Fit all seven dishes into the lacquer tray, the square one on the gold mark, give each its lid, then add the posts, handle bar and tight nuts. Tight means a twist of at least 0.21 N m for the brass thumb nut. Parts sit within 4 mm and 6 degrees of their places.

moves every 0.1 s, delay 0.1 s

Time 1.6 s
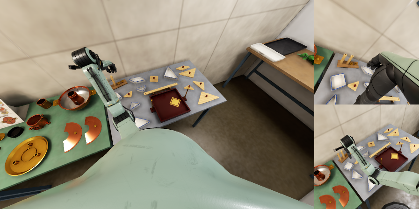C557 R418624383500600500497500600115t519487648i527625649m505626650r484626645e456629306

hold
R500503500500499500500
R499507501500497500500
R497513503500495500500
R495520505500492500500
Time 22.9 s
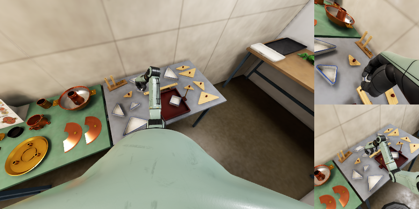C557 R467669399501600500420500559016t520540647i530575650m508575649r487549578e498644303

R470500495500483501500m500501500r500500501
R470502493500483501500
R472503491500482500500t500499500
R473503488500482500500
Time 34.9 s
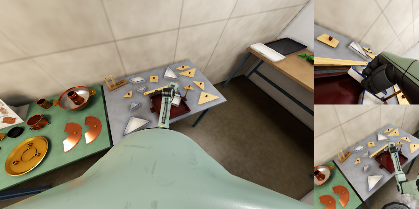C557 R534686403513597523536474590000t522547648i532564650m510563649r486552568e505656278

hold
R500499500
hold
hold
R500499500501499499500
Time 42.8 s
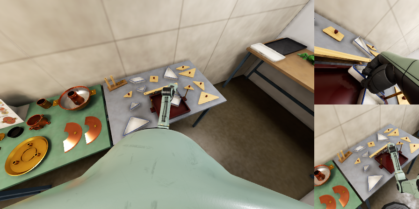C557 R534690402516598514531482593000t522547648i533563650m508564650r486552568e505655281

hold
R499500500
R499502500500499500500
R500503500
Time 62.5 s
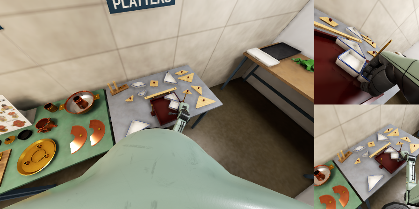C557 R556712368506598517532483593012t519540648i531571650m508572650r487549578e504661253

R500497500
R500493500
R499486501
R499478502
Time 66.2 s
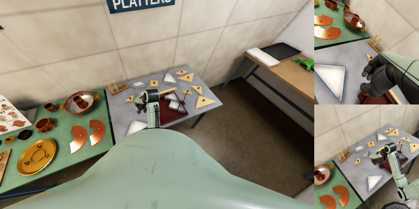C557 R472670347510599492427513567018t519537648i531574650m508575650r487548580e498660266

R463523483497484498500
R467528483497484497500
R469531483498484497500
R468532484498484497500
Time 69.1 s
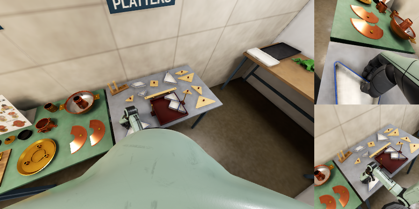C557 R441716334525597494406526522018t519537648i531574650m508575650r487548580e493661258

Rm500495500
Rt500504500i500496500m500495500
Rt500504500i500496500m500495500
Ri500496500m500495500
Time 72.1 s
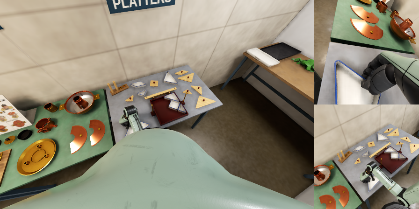C557 R441714334527596494406527522000t520545648i529562649m511563649r487552568e493661258

R499482499498500494500
R499485499498500495500
R499488501499500496500
R499491500499500496500i499489495
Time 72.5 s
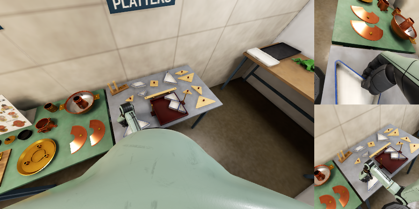C557 R441707334533594492408534521000t520545648i529562649m511562649r487552568e491660262

R500493500
hold
Ri498491496m495482490
R500499500499500499500
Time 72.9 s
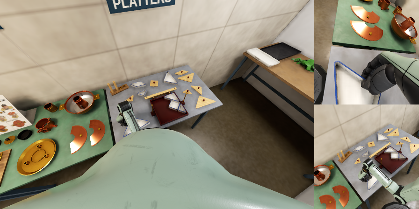C557 R441705334536593491409537521000t520545648i531562648m511563649r487552568e490660263

hold
R500499500500500499500
hold
hold
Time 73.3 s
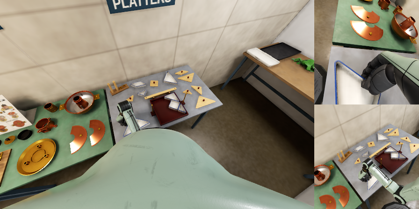C557 R441705334536593491410537521000t520545648i530562649m510562649r487552568e489660264

R504498500
R508496501500500501500
R515493501500500502500
R522490501501500502500
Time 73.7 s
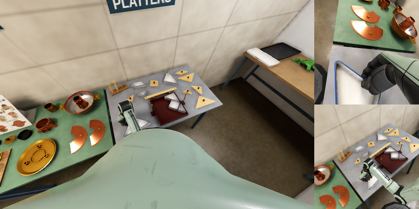C557 R443704334535593491409536521000t520545648i530562649m510562649r487552568e490660263

R528488502501500503500
R533487504501501503500
R537489505500501502500
R540492504500501501500
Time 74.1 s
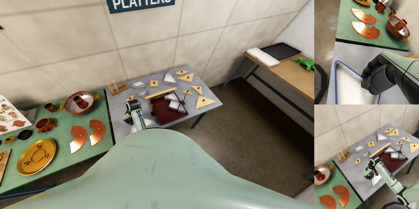C557 R454699336530595493407531522000t520545648i530562649m510562649r487552568e494661260

R540495503500502500500
R539498501
R540498501500501499500
R541498502500502499500
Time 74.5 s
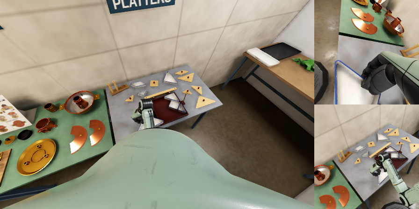C557 R471697337527596493407528524000t520545648i530562649m510562649r487552568e498661257

R541498503
R541498504499502498500
R540498505499502498500
R539498505500502499500
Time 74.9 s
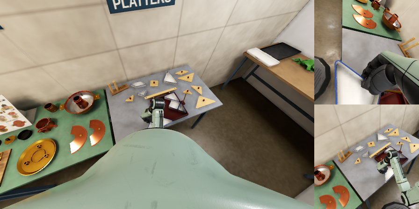C557 R489697338526596492408527527000t520545648i530562649m510562649r487552568e500661256

R537498508500502499500t502532485i498492497
R536498513500502498500
R532500521500502498500
R528502528
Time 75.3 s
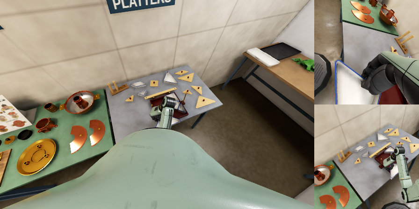C557 R506696342526596492408527530000t520545648i530563649m510562649r487552568e503660261

R522501534500502498500
R516499536
R512499536500502498500
R511502534
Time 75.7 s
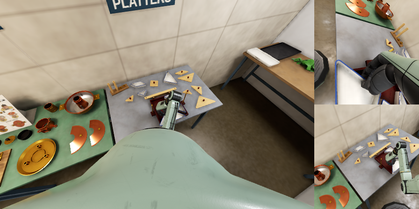C557 R516697355526596491409528532000t520545648i530563649m510562649r487552568e508657274

R506507525501501499500
R501512516
R498511508
R498507503
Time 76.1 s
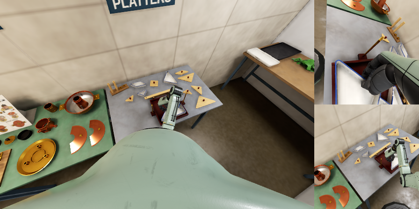C557 R519701366527596490410528534000t520545648i530563649m510562649r487552568e510654283

R499503500
hold
R500499500
hold
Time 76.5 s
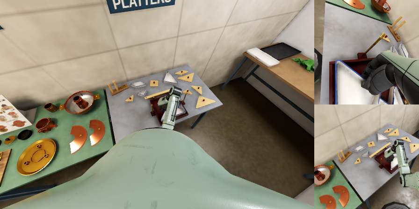C557 R519703367527596491410528534000t520545648i530563649m510562649r487552568e510654284

hold
R500502500500499500500
R501504500
R502505500499499500500
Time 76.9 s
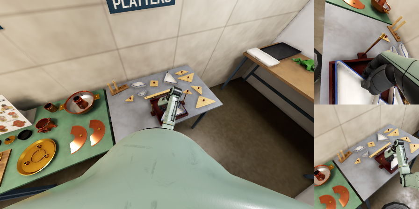C557 R519703367527596491410528534000t520545648i530563649m510562649r487552568e510654284

R501505499
R500505500
R499505500
R499505500
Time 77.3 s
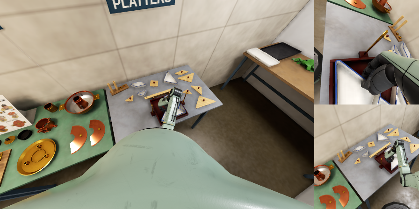C557 R519706367526596491410528532000t520545648i530563649m510562649r487552568e510654284

R500505499
R500505500
R501505500
R500506500
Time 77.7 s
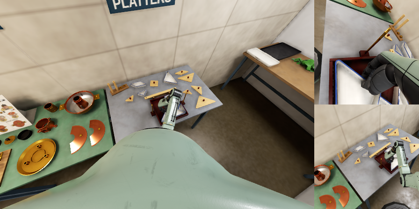C557 R519709367526596491410528532000t520545648i530563649m510562649r487552568e510654283

R500506500
R501504500
R504502500
R506501500
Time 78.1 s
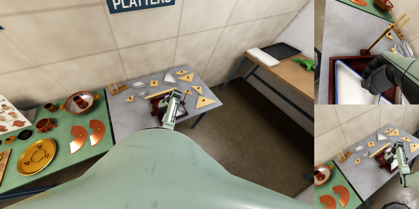C557 R520712367526596491410528532000t520545648i530563649m510562649r487552568e510654283

R505500501
R503499501
hold
hold
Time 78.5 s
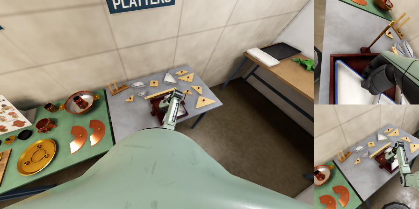C557 R522713368526596491410528532000t520545648i530563649m510562649r487552568e511653284

R501500500
R503500500500499499500
hold
R502500501
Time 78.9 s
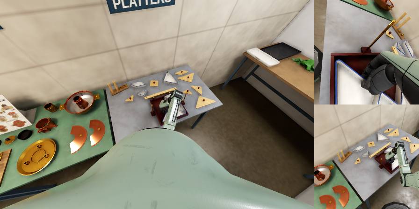C557 R522713368526596491409528532000t520545648i530563649m510562649r487552568e511653284

Ri499493497m496482489
hold
R501499500
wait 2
R500499501
hold
R500499502
R500500502
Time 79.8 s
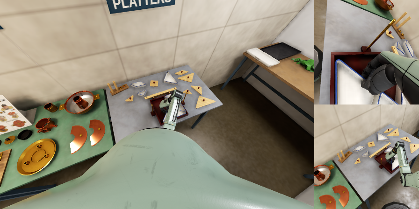C557 R523713368526596491409528532000t520545648i531563649m510562649r487552568e512653284

hold
R500499502
hold
R500499501
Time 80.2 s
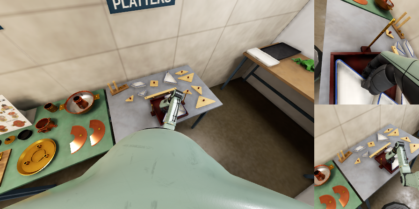C557 R523713368526596491409528532000t520545648i531563649m510562649r487552568e512653285

R499499500
R498499499
R498500498500499500500
R498500497
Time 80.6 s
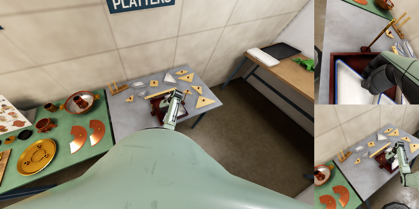C557 R522713368526596491409528532000t520545648i531563649m510562649r487552568e511653284

hold
hold
hold
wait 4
R500500500t501517494i499497499m498490495
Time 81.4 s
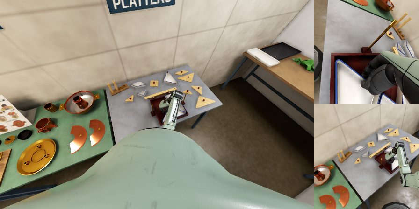C557 R522713368526596491409527531000t520545648i531563649m510562649r487552568e511654284

Rt499500500i500499500m500499500
Rt500499500i500501500m500501500
hold
Rt500500499i500501500m500501500
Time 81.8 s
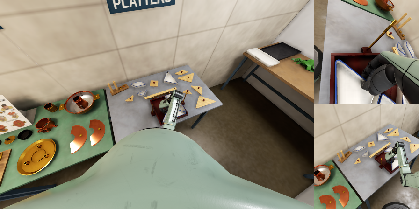C557 R522713368526596491409528531002t520543648i531564649m510564650r487552568e511653284

Ri500502500m500501500
Rt500496500i500506500m500506500r500500501
Rt500492500i500511500m500514499r500498505
Rt500492501i500509501m499511500r500499506
Rt500497501r500499506
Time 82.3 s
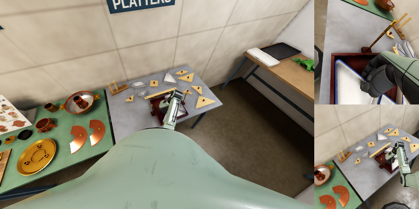C557 R522713368526596491409528531017t520537648i531573649m510573649r487551571e511654284

Rm499500501r500499506
Rt500502500r500498505
Rr500498504
Ri499501501m499500500
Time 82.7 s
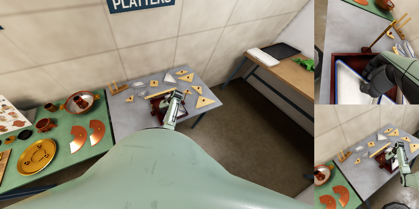C557 R522713368526596491409528531021t520536649i531575650m509576650r487549578e511654284

hold
Ri499502500
R500501500i500502500
hold
R500498500
R499494500
R499488500
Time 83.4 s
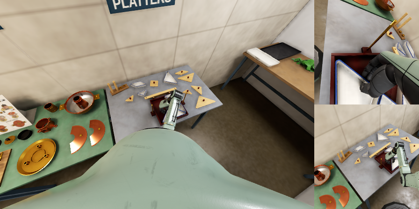C557 R522713368526596491409528531020t520536649i530576650m508576650r487548579e511654284

R499482500i501500500
R500476503500499501500
R501471507i500499500
R503469512500498502500
